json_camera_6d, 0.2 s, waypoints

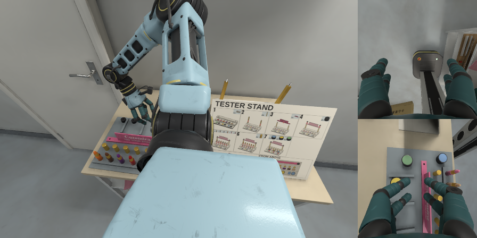R -130 -4 621, 43 74 51, -14 61 -78, 26, tips 18 -21 131, 19 21 131, -19 21 131, -19 -21 131. L -347 499 277, 0 67 75, 12 -74 66, 112, tips 19 66 131, 19 -66 131, -19 -66 131, -19 66 131. Base. Head -83 48. Camera 601, 0 -66 -75
{"right": {"position": [-0.130, -0.004, 0.621], "rotation": [0.894, -0.261, -0.363, -0.137, 0.614, -0.777], "gripper": 0.026, "thumb": [0.018, -0.021, 0.131], "index": [0.019, 0.021, 0.131], "middle": [-0.019, 0.021, 0.131], "ring": [-0.019, -0.021, 0.131]}, "left": {"position": [-0.347, 0.499, 0.277], "rotation": [-0.993, -0.089, 0.079, 0.119, -0.741, 0.661], "gripper": 0.112, "thumb": [0.019, 0.066, 0.131], "index": [0.019, -0.066, 0.131], "middle": [-0.019, -0.066, 0.131], "ring": [-0.019, 0.066, 0.131]}, "base": [0.000, 0.000, 0.000], "head": [-1.452, 0.843]}

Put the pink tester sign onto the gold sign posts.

{"right": {"position": [-0.201, 0.037, 0.622], "rotation": [0.968, -0.103, -0.229, -0.126, 0.589, -0.798], "gripper": 0.026, "thumb": [0.018, -0.021, 0.131], "index": [0.019, 0.021, 0.131], "middle": [-0.019, 0.021, 0.131], "ring": [-0.019, -0.021, 0.131]}, "left": {"position": [-0.347, 0.499, 0.277], "rotation": [-0.993, -0.089, 0.079, 0.119, -0.742, 0.660], "gripper": 0.112, "thumb": [0.019, 0.066, 0.131], "index": [0.019, -0.066, 0.131], "middle": [-0.019, -0.066, 0.131], "ring": [-0.019, 0.066, 0.131]}, "base": [-0.001, 0.001, 0.000], "head": [-1.450, 0.842]}
